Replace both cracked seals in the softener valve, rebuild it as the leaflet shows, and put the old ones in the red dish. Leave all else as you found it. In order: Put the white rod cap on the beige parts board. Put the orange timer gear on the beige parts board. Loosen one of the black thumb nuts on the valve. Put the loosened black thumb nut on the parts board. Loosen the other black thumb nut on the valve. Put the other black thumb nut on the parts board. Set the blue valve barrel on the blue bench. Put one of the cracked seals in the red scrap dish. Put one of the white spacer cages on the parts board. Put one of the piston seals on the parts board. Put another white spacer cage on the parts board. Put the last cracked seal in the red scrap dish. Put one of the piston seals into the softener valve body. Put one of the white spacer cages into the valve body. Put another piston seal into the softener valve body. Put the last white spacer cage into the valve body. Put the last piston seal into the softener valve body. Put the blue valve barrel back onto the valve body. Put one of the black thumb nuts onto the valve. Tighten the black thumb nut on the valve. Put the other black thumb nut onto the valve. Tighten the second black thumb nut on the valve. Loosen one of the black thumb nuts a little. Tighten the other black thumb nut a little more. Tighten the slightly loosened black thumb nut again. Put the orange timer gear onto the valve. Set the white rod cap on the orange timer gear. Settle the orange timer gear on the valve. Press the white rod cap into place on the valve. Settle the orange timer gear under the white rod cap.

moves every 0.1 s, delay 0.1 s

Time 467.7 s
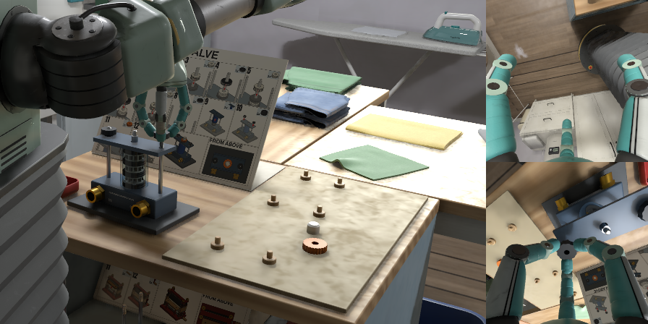C519 R470599571501600500494500600024t500480646i517509646m482510646e518521522 L348564556500600500599500485142t500582647i571459647m429459647e285525534

R500501499
R500502499
R500502499
R500503499
R500502499
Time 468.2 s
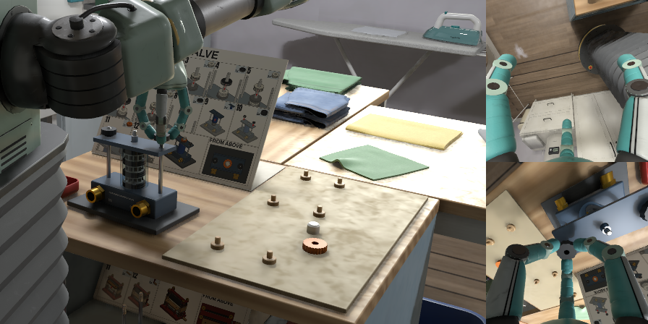C519 R470601571501600500494500600024t500480646i517509646m482510646e518522522 L348564556500600500599500485142t500582647i571459647m429459647e285525534

R500502499
R500502499
R500502499
R500503499
R500503499i489494495m512490493
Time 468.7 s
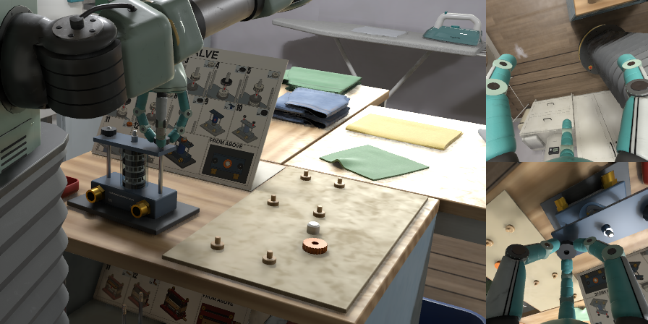C519 R470602571501600500494500600024t500480646i517509646m482510646e518523523 L348564556500600500599500485142t500582647i571459647m429459647e285525534

R500502499
R500502499t499512495
R500503499t499513494i487493494m514490492
R500499499t499516493i485491492m517488490
Ri484491492m518488490
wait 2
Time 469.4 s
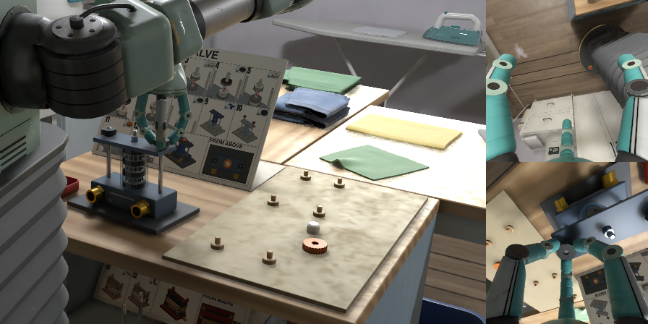C519 R470603571501600500494500600023t500480646i516509646m482509646e518523523 L348564556500600500599500485142t500582647i571459647m429459647e285525534

hold
hold
R500499499500513500500t499514493i487492493m516489491
R500499499500528500500t499512495i490494495m513491493
R501499500501545500500t499512495
R501499500501555500500t499512495
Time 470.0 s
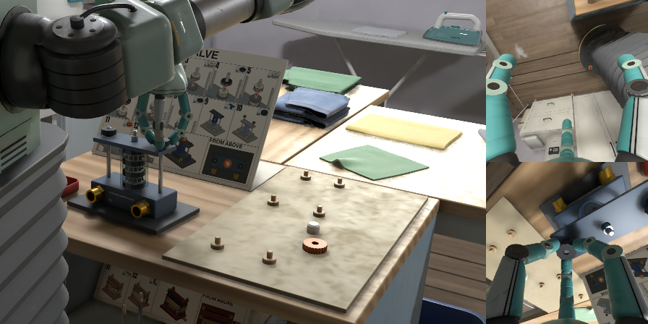C519 R470603571501600500514500599024t500480646i516509646m482510646e518524523 L348564556500600500599500485142t500582647i571459647m429459647e285525534

R500499500501561500500t499514494i488494494m514489492
R500499500501563500500t499515493i485493493m516488491
R501499500501563500500t499516492i484492491m518487489
R501500500500563500500t499516492
R501499500500563501500t499516492i485491492
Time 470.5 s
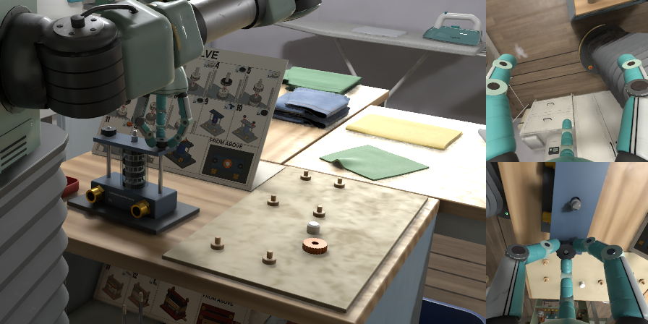C519 R470603571501600500588499547023t500480646i516509646m482509646e519527523 L348564556500600500599500485142t500582647i571459647m429459647e285525534

R501499499501564500500
R501499499501564500500
R501499499501564500500
R501499499501563500500
R501499499501563500500
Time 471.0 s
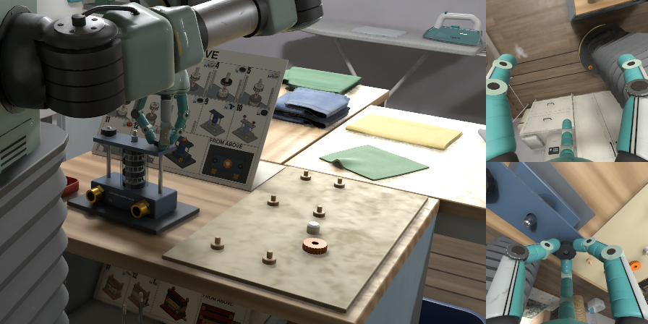C519 R471603571500600500587500451023t500480646i516509646m482510646e521531523 L348564556500600500599500485142t500582647i571459647m429459647e285525534

R501499499500563500500
R500499498500564500500
R500499498500564500500
R500499498501564500500
R500499498501563500500
